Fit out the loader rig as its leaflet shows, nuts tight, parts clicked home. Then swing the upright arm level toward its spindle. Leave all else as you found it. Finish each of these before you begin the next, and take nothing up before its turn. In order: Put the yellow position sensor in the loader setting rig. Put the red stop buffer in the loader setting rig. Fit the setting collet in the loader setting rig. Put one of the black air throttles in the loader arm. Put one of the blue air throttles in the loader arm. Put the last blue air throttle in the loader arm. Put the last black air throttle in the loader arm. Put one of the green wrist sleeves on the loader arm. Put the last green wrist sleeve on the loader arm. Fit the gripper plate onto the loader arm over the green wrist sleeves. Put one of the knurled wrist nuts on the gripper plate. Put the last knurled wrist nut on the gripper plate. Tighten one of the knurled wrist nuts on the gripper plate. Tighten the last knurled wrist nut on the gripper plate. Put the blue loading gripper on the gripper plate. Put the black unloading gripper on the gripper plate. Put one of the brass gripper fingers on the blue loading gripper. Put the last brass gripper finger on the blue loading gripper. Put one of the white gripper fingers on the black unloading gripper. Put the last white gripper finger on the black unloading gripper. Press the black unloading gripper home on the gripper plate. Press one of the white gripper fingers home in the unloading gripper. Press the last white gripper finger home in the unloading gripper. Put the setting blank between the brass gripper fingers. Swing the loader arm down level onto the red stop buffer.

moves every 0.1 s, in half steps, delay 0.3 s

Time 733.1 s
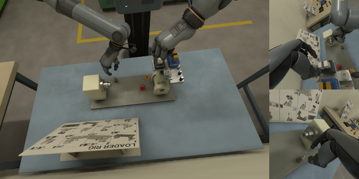C566 R461655346496600497422496438012t517526624i525566625m506544575r487540567e407567388 L521600328497600499589503545019t517478623i526429624m506456575r487460566e601585399

R498512499 L500506500
R500506500 L500504500
R500502500
hold
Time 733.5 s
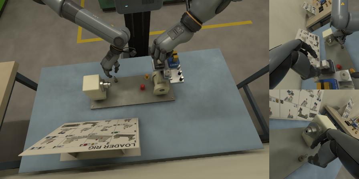C566 R460661346496600497422495438012t517526624i525566625m506544575r487540567e409569386 L521603328497600499589503545019t517478623i526429624m506456575r487460566e602587399

hold
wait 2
L500504500e502494504
L500508500
L502510501
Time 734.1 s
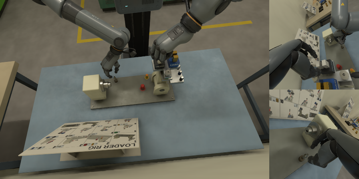C566 R460661346496600497422495438012t517526624i525566625m506544575r487540567e409570386 L521603328497600499589503545019t517478623i526429624m506456575r487460566e602587399

L502510501
L502512501
L500512500
L500508500
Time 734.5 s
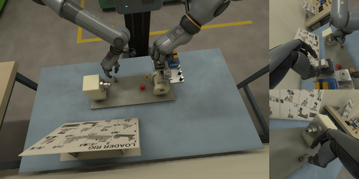C566 R460661346496600497422495438012t517526624i525566625m506544575r487540567e409570386 L521605328497600499589503544019t517478623i526429624m506456575r487460566e602587399

L499506502
hold
hold
hold
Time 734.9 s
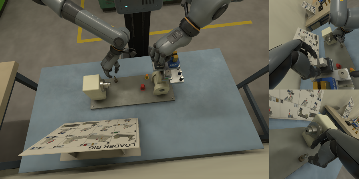C566 R460661346496600497422495438012t517526624i525566625m506544575r487540567e409570386 L521607328497600499589503544019t517478623i526429624m506456575r487460566e603588400

Lt500497501i500503501
Lt500496501
Lt500496500i500504500
Lt500495500i500506500
Lt500495500i500506500
Li500505500
